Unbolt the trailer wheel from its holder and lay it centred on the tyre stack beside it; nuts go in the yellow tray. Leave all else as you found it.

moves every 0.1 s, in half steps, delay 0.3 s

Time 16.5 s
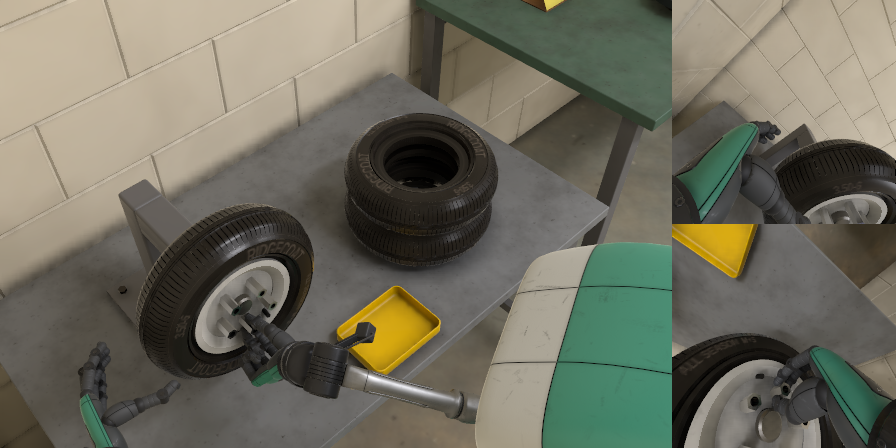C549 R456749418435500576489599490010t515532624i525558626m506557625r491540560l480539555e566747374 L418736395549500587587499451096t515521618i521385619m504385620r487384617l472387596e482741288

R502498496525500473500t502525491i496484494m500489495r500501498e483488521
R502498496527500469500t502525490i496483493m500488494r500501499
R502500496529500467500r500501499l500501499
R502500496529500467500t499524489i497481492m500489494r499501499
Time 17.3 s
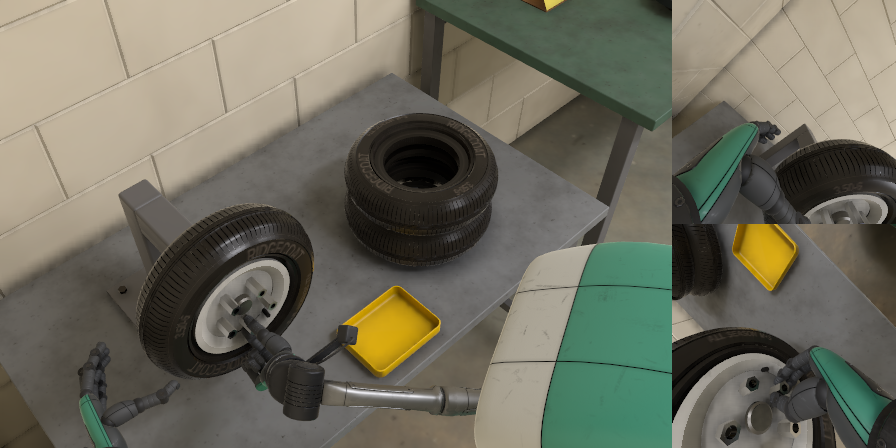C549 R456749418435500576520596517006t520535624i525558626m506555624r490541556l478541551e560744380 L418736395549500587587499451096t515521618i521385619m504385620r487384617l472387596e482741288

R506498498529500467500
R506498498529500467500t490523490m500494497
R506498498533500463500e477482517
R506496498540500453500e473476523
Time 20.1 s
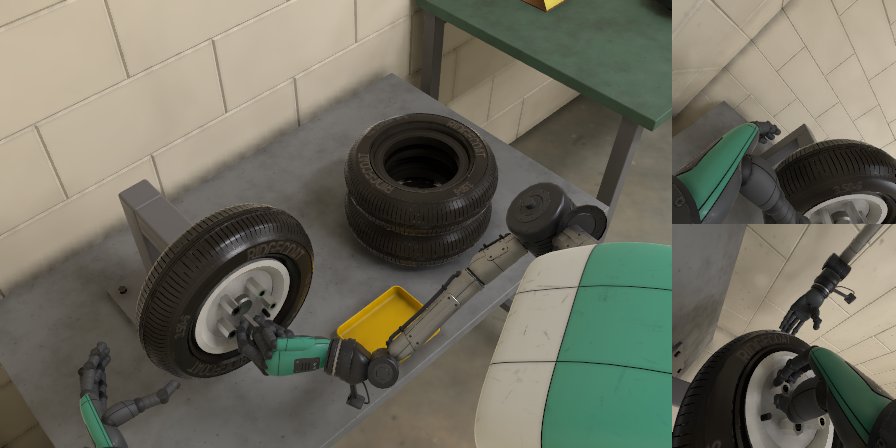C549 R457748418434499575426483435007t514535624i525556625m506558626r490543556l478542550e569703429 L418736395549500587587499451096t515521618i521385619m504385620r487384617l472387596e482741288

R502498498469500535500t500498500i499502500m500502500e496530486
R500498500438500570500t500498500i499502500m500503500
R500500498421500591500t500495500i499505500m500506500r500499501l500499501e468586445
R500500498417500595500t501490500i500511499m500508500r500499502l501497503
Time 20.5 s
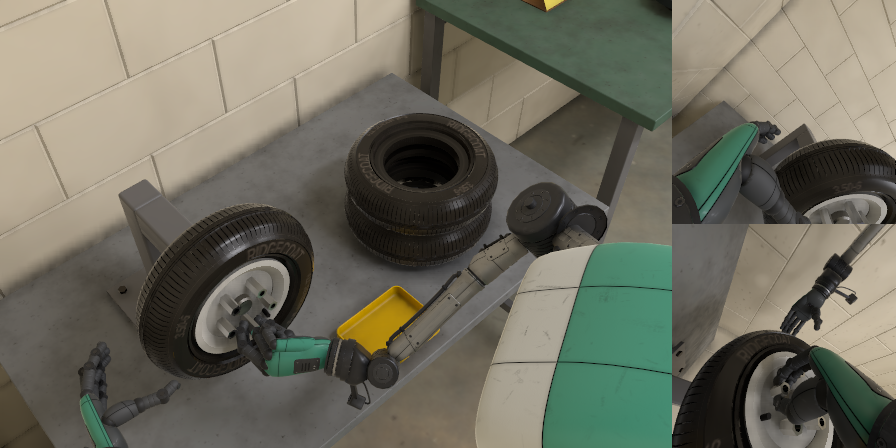C549 R457748418435500576426481436012t513533624i525559626m506560626r490543556l478542550e569703429 L418736395549500587587500451096t515521618i521385619m504385620r487384617l472387596e482741288

R500498496417500597500t502493501i499509500r500498506l500499504e449582416
R500500498417502597500t501497501i499504500r500499504l500499503
R500498498417502597500m500502500l500500505e443560398
R502500500415502597500t500501500r500498503
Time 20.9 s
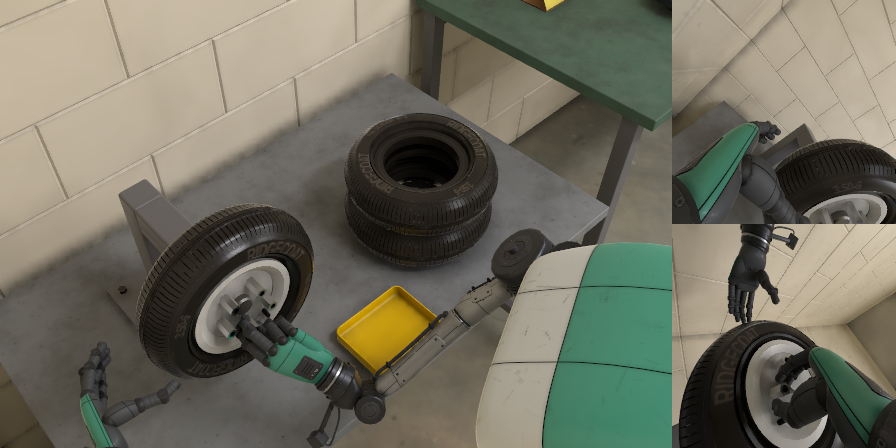C549 R457749418434501575459415466026t514525624i525567625m506567625r490542557l478540552e564718420 L418736395549500587587499451096t515521618i521385619m504385620r487384617l472387596e482741288

R502498498415502597500r500498503l501500504
R502500500415502595500r500499503e453518413
R502500500415502595500r500500502
R504502506415504595500e467490465
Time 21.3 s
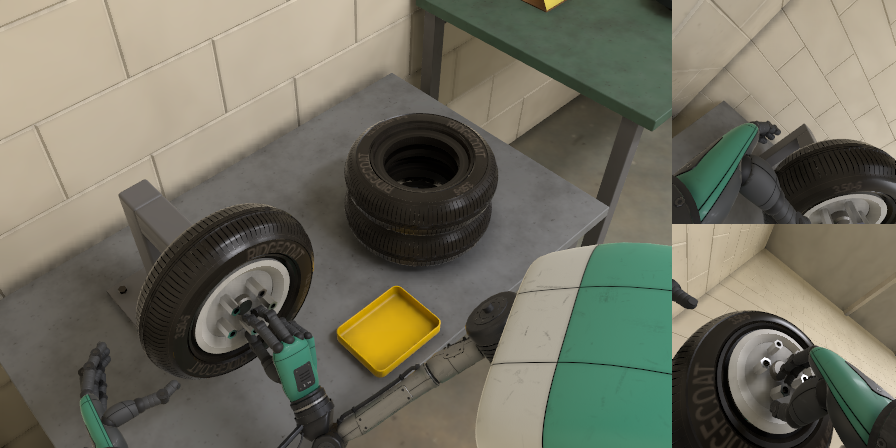C549 R457748418434500575524405522029t515524625i523568625m506569625r490540562l478539558e554730400 L418736395549500587587499451096t515521618i521385619m504385620r487384617l472387596e482741288

R502502506415502595500r500501501e474482499
R498498500415500595500r500501501
R498498498415500593500
R500498498415500593500
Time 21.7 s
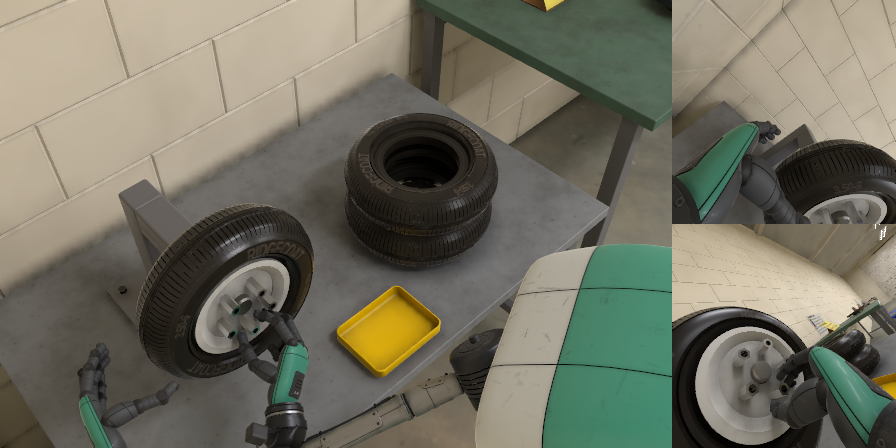C549 R457749418434499576571466561029t515525625i523569626m506569625r490539565l479539559e546733387 L418736394549500587587500451096t515521618i521385619m504385620r487384617l472387596e482741288

R502498500417500593500
R502498502417500595500t500504500i500497500m500497500
R500498502417500595500t500506500i500495500m500495500e562538486
R500498500417500593500t500506500i500494500
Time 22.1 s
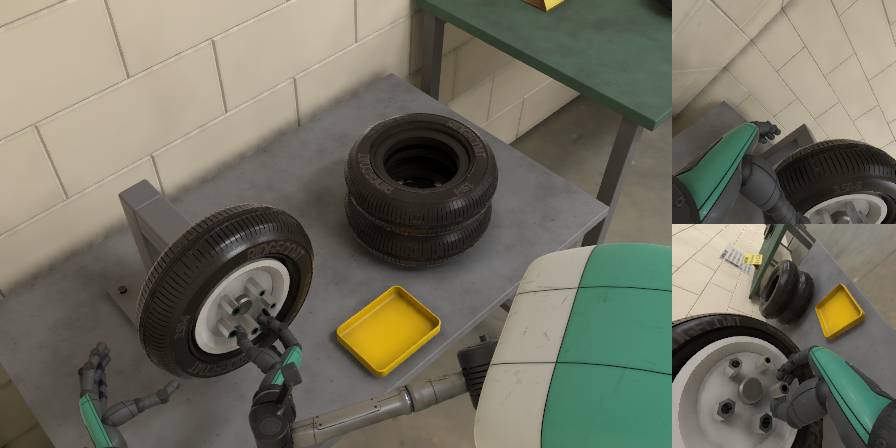C549 R457749417434500575565552556029t515525625i523569626m506569625r490540566l479539559e548735387 L418736394549500587587500451096t515521618i521385619m504385620r487384617l472387596e482741288

R502500498419500593500t500505500i500494500m500495500e574536484
R502500498425500588500t500505500i500494500m500495500
R502498500452500558500t500501500i500494500m500495500
R500500500481498523500i500494500m500495500
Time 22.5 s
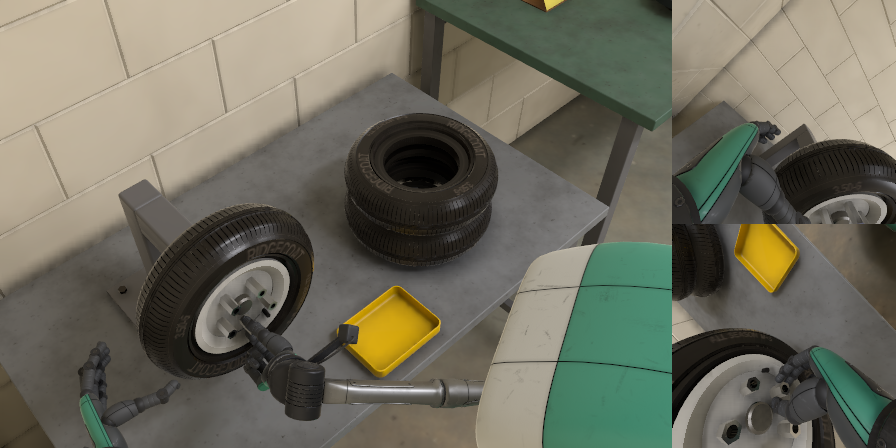C549 R457748418435501576511599508018t515530625i524563626m506564625r490540566l479539559e560742384 L418736395549500587587500451096t515521618i521385619m504385620r487384617l472387596e482741288

Rt501504499i500498499m500499499
Rt501510497i499496498m500497498r500500499l500500499
R500498500506500494500t501513497i499496498m500496498r500500497l500500497
R500502498533500463500t501511497e469486517
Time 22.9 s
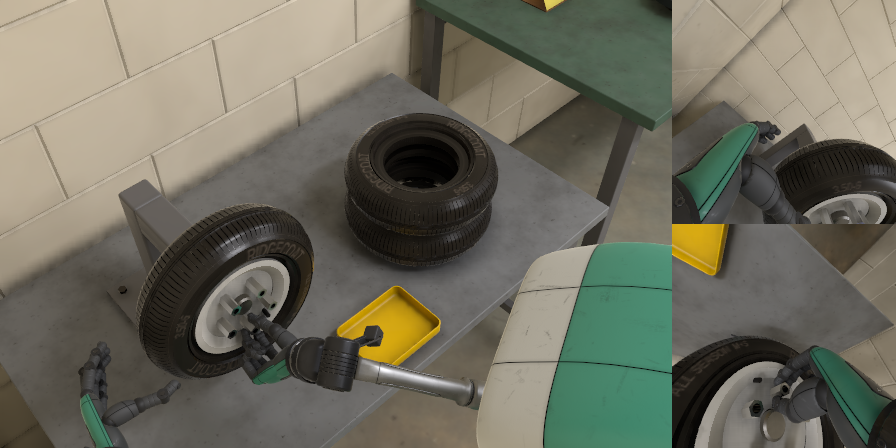C549 R457749418435501576477595479013t515531625i524558626m506560626r490540566l479539559e570747380 L418736395549500587587500451096t515521618i521385619m504385620r487384617l472387596e482741288

R498502498562500430500i499495498r500500497
R498502498579500409500t500511497r500500497l501501498e427464522
R500502498583500403500t500513496i499494498m500495498l501501498
R500502498585500403500t499514495r500500497l501501498e432460512
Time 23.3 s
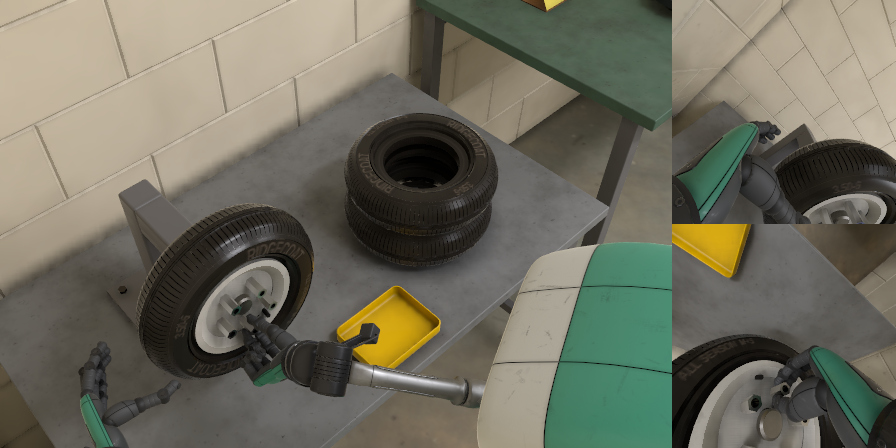C549 R457748418435500576492599494010t516534625i524558626m506560625r491540563l479540557e568746382 L419736395549500587587500451096t515521618i521385619m504385620r487384617l472387596e482741288

R500502498583500403500t499515495i498493498l500500498
R500502498583502403500r499501497l500500498e446460508
R502502498583502405500l500500498e450458514
R502500500583500405500m499494497e461460517
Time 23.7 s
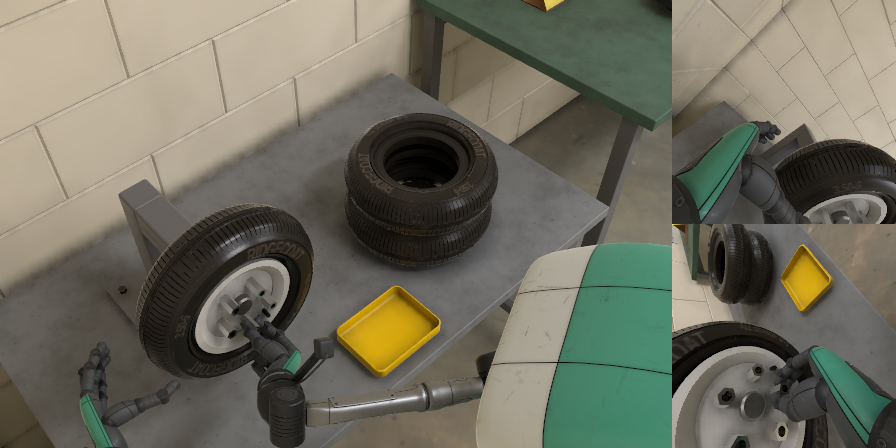C549 R457748418434499575552572546010t516534624i524558625m507560625r491540560l479541554e554739385 L418736395549500587587500451096t515521618i521385619m504385620r487384617l472387596e482741288

R502500500583500405500r500501499l500501498
R502500500585502405500e502502502
R502500500585502405500e524518511
R502500500583502405500r500501499e541518533
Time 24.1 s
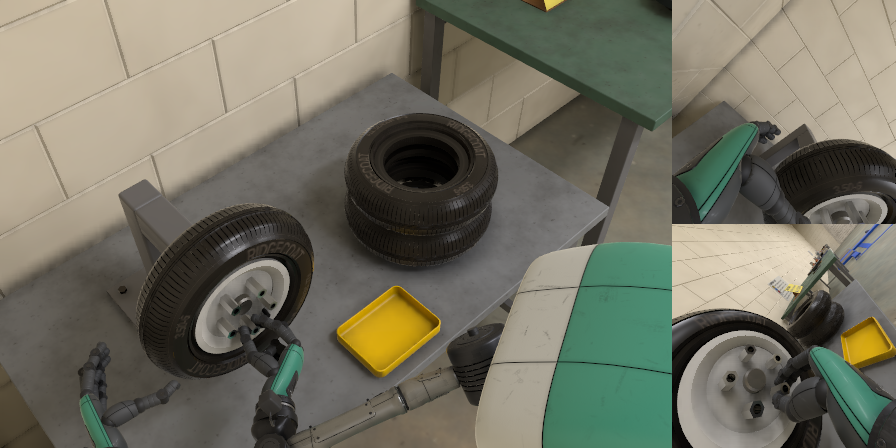C549 R457748417434500575575492566010t515534624i523558626m506560625r490541557l479541552e545731388 L418736395549500587587499451096t515521618i521385619m504385620r487384617l472387596e482741288

R504498500583500405500
R504498500583500405500
R502498500585498405500e553464596
R504498500585498405500
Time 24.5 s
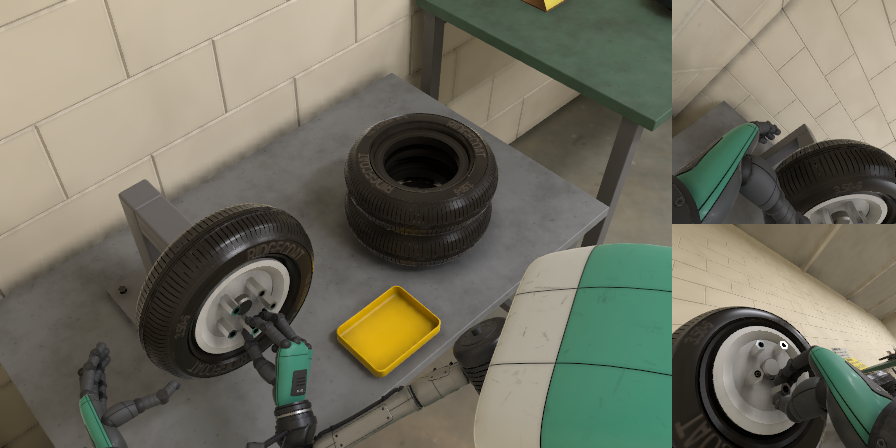C549 R457749417435501576543418538010t515534624i523558626m506560625r490542556l478542551e548733391 L418736395549500587587499451096t515521618i521385619m504385620r487384617l472387596e482741288

R504498500585498405500e553434600
R502498500583498407500
R502498500583498405500e549416582
R504498500583498405500
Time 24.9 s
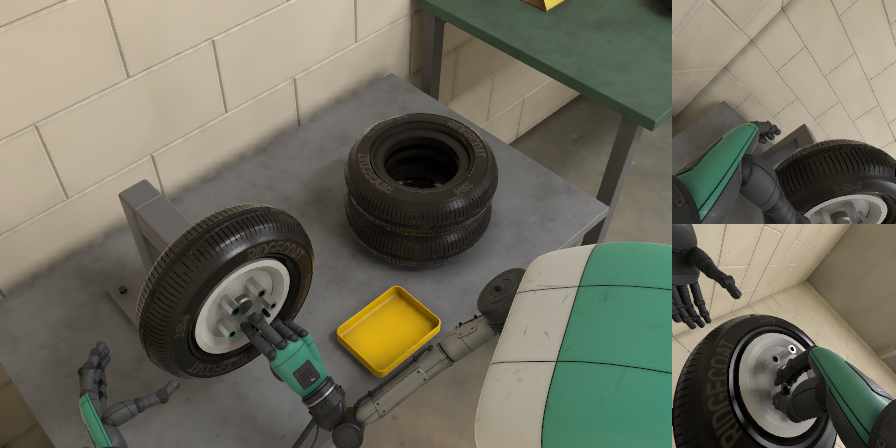C549 R457749417435501576478404483010t515534624i523557625m506559625r490542556l478542551e559727409 L418736395549500587587500451096t515521618i521385619m504385620r487384617l472387596e482741288

R504496498579498409500t499511496i500496498m500496498e532416555
R502496498552498440500t500504499i500498499m500499499
R502496496523496473500t500499500i499500500m500501500
R502498496506498492500t500499500i499501500
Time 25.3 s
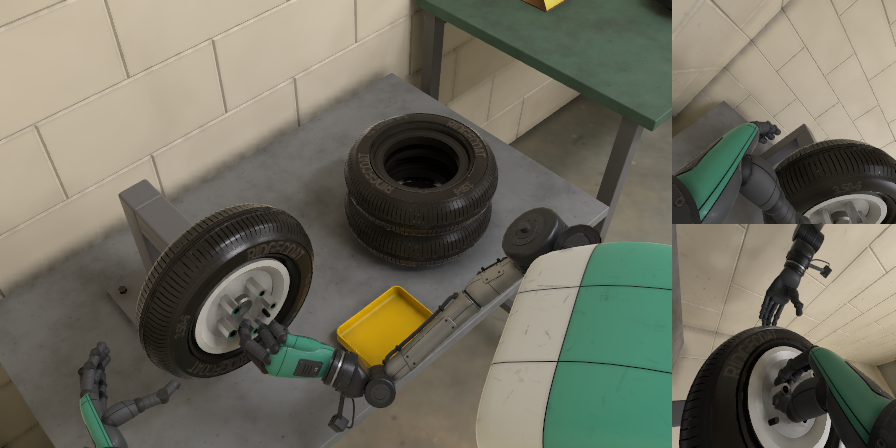C549 R457749417435500576430460441010t515534624i523558626m506560625r490542556l478542551e568712425 L418736395549500587587500451096t515521618i521385619m504385620r487384617l472387596e482741288

R502498498498500502500t500499500i499502500m500502500
R500498500469500535500t499498500i500502500m500503500
R500498500438500570500t499495500i500507500m500506500r500499501l500499501e483562465
R500500500421500591500t499492499i500510499m500508500r500497503
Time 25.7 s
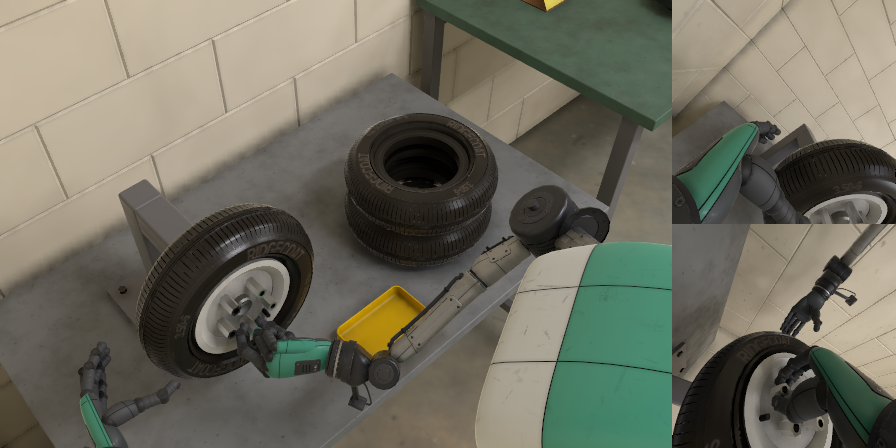C549 R457749417435500576425485435014t515531625i523559626m506561625r490542556l478542551e571704429 L418736395549500587587499451096t515521618i521385619m504385620r487384617l472387596e482741288

R498498498417500597500t500495499i500510499r500499506l500499504e454584429
R500500498417500597500t500498500i501504500r500499505l500499504
R500498498417500599500i501500501m501500501l501499506e443572404
R502498498415502597500r500500502
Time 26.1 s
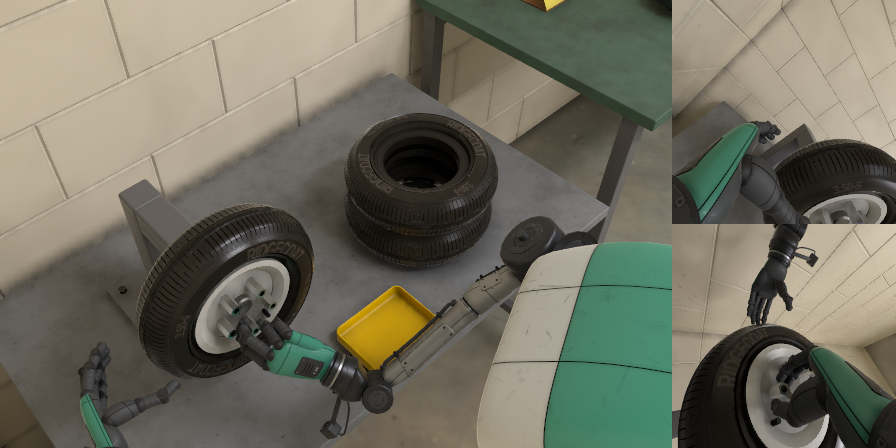C549 R457748417435501576446429454027t514526624i523568625m506568625r490540558l478541552e568714423 L418736395549500587587500451096t515521618i521385619m504385620r487384617l472387596e482741288

R502500498415502597500r500500502l501499504e441544396
R502502498415502597500i500499500r500500502l500500502
R502500498417502597500r500500502l500500501
R502500500415504595500r500500502e462508431
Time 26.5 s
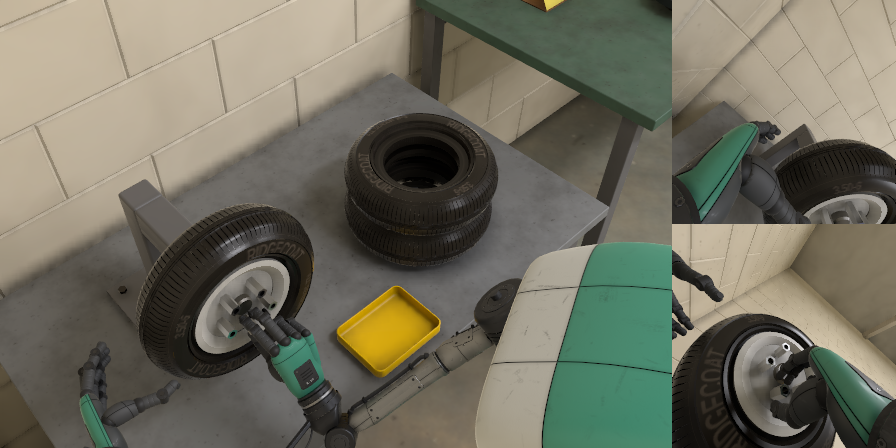C549 R457748417434501575507401508029t515525625i524570626m507569626r490540563l479539558e557729405 L418736395549500587587500451096t515521618i521385619m504385620r487384617l472387596e482741288

R504502506413504595500m499502500e465488467
R502500504415502595500e472478497
R500500500415500595500
R500500496415500593500
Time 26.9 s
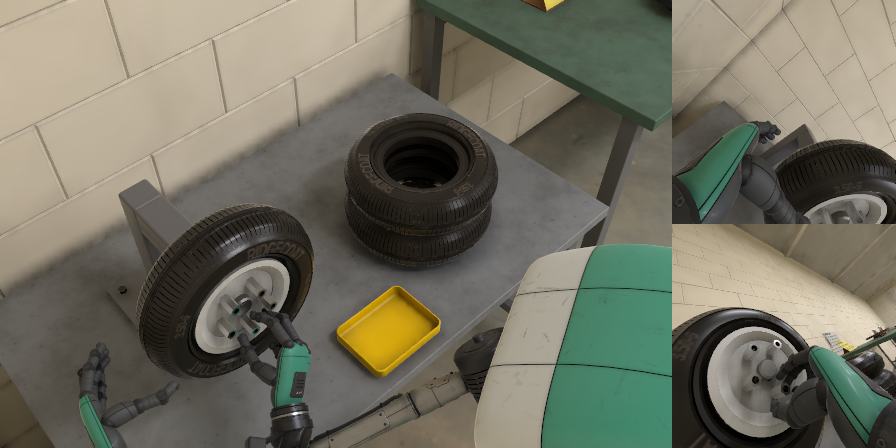C549 R457749417434500575563446555028t515525625i524569626m507567625r490540565l479539559e548734388 L418736394549500587587500451096t515521618i521385619m504385620r487384617l472387596e482741288

R500498498417500593500e534528499
R500498500417502593500
R500500502417502595500t500504500i500496500m500497500e552534502
R502500502417500595500t500506500i500494500m500495500
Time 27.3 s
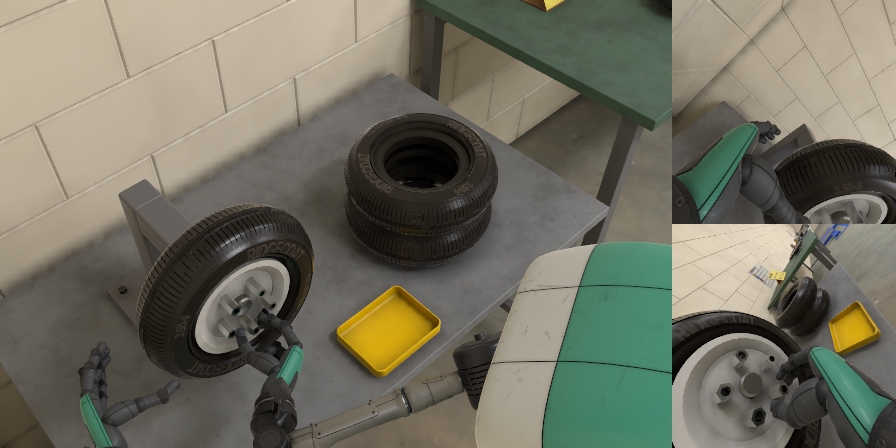C549 R457749417434500575572532562029t515525625i524569626m506569625r490540566l479539559e547733387 L418736395549500587587499451096t515521618i521385619m504385620r487384617l472387596e482741288

R502498500419500595500i500494500m500495500e572538494
R500498500419500595500t500505500i500494500m500495500
R500498500425500588500t500505500i500494500m500495500e576532484
R502500500452498558500t500505500i500494500m500495500
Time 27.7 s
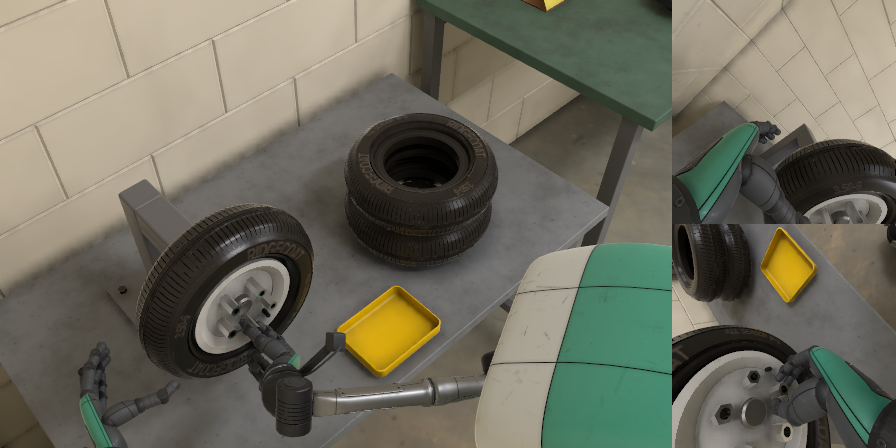C549 R457749417435500576527594522021t515529625i524564626m506565625r490540566l479539559e557740386 L418736395549500587587500451096t515521618i521385619m504385620r487384617l472387596e482741288

R502500500481498523500t501500500i499498500m500495500
Rt501504499i499496499m500499500
Rt502510497i499494498m500498498r500500499l500500499
Rt502515495i499492497m500496497r500500497l500500497
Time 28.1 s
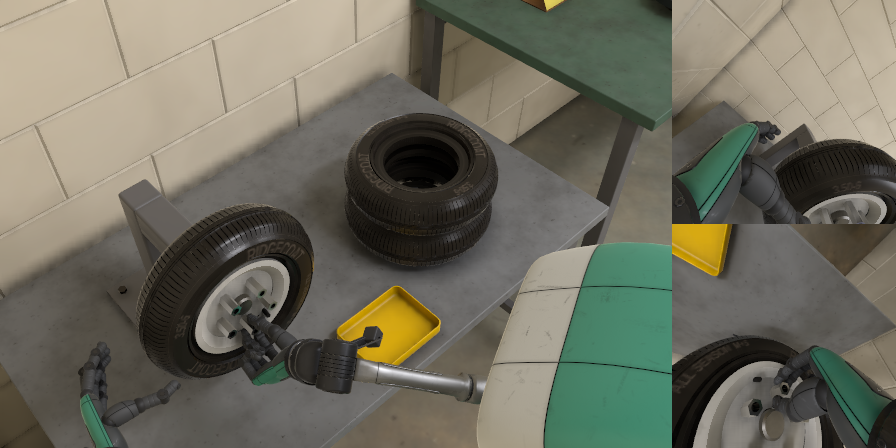C549 R457748417435500576476595480012t514532625i525560627m506560626r490540566l479539559e570746383 L418736395549500587587500451096t515521618i521385619m504385620r487384617l472387596e482741288

Rl501500497
R500502500i498492497r500500497
R500504498t503514496m499496498r500500497l501501498
Ri498491497l500500498
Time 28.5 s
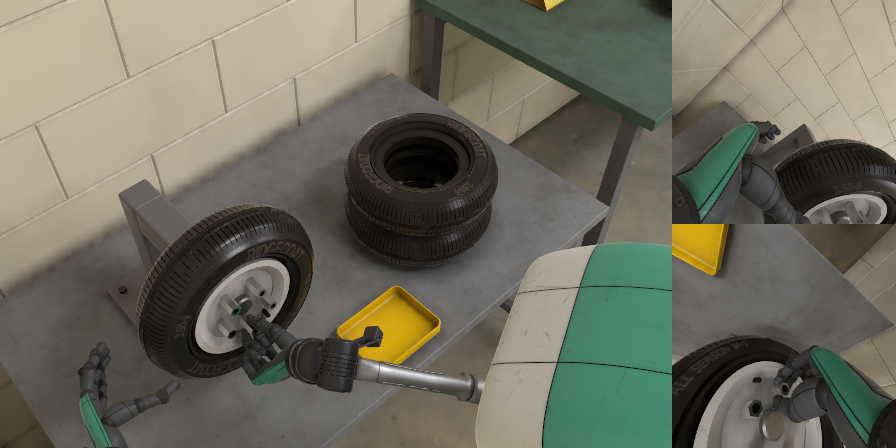C549 R457748418435500576477595480010t514534624i525559626m506559625r490540564l479539557e571746383 L418736395549500587587500451096t515521618i521385619m504385620r487384617l472387596e482741288

Rt503516495m500495498r500500497l500500498
Rm500496499r500500497l500500498
Rm500497499l500501498
R500504498517500479500r500501498l500501498
R502504498548500444500
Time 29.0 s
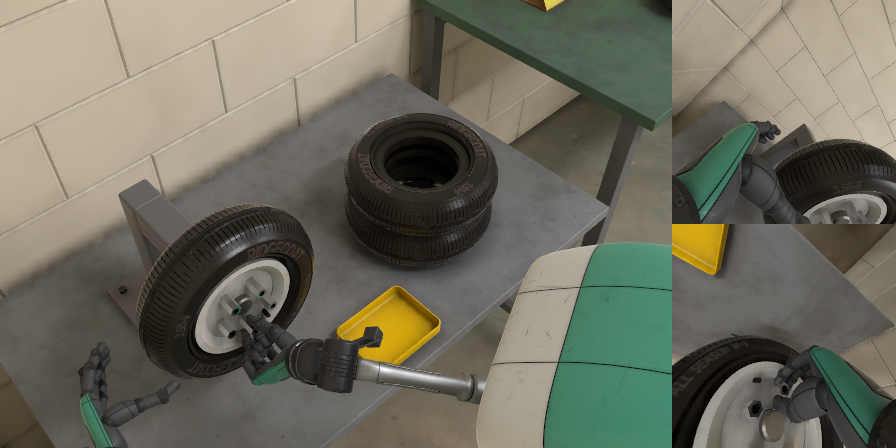C549 R457749418435500576477595480010t514533624i524558626m506557624r491540560l479540555e571746383 L418736395549500587587500451096t515521618i521385619m504385620r487384617l472387596e482741288

R502504498571500416500e431468520
R500504498581500405500r499501499l500501499
R502502498583500403500e428460512 L500500500
R502502498583500403500
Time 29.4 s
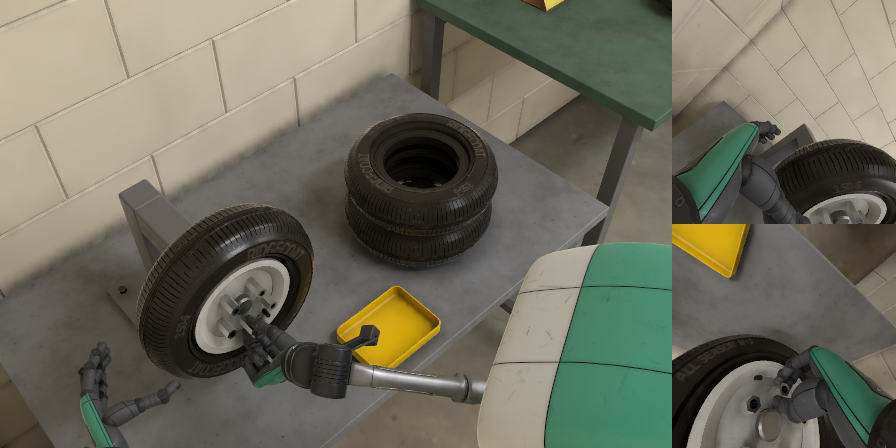C549 R457749417435499576492600494010t514533624i524558626m506557624r491540558l479541552e567745384 L419736395549500587587500451096t515521618i521385619m504385620r487384617l472387596e482741288

R502502498583502403500t501517495m500499500r500501499e442462502
R502502498585502405500
R502500498585500405500e456462507
R502500498583500405500
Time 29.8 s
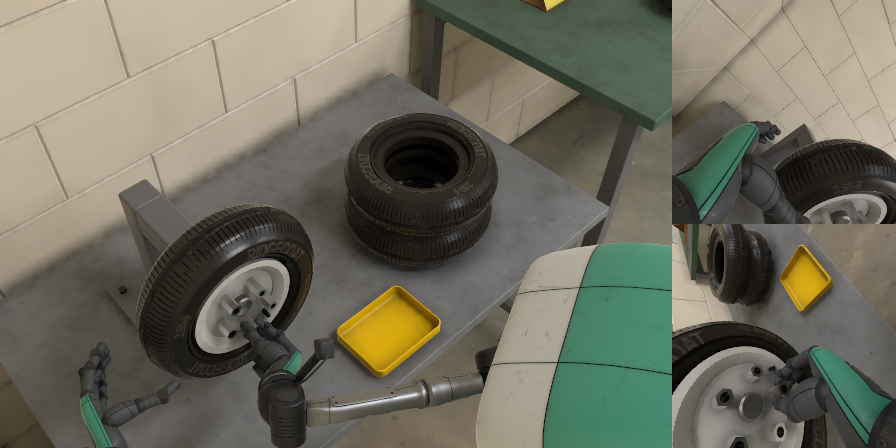C549 R457749417434500575552572546009t515533625i525558626m506556624r490541557l478542551e553737387 L418736395549500587587500451096t515521618i521385619m504385620r487384617l472387596e482741288

R502498500583502405500i497488496m500497499r500501499
R502498500583502405500e514512504
R502498500583500405500
R502500498583500405500e547516544
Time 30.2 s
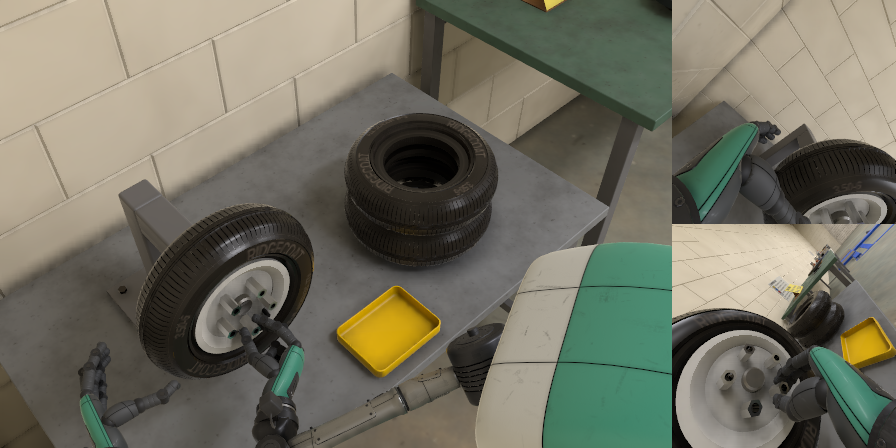C549 R457749417434500575575491566009t514535624i525560626m506558625r490542556l478542551e544730388 L418736395549500587587500451096t515521618i521385619m504385620r487384617l472387596e482741288

R500498498583498407500
R500500498583498407500
R500498498583498407500e555462598
R500500498583498405500
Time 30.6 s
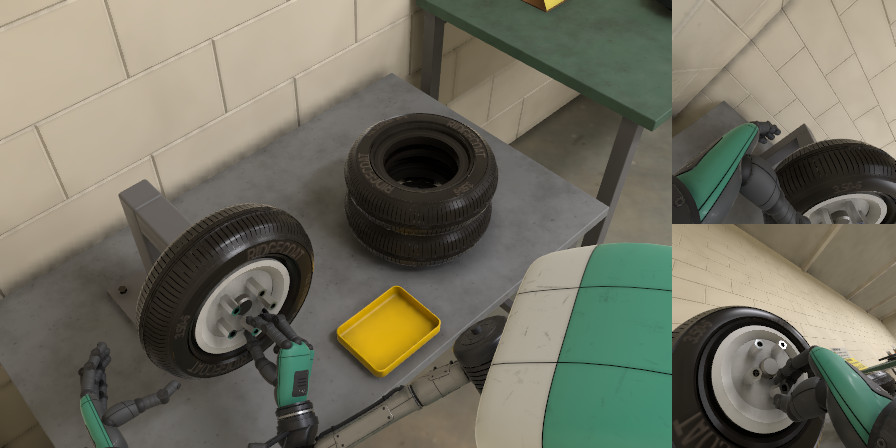C549 R457749417435501576542417537009t514535624i525559626m506558625r490543556l478542551e549732392 L418736395549500587587500451096t515521618i521385619m504385620r487384617l472387596e482741288

R500500498583498405500e555432596
R500500498583498405500
R500502498583498405500e544418575
R500502498583498405500
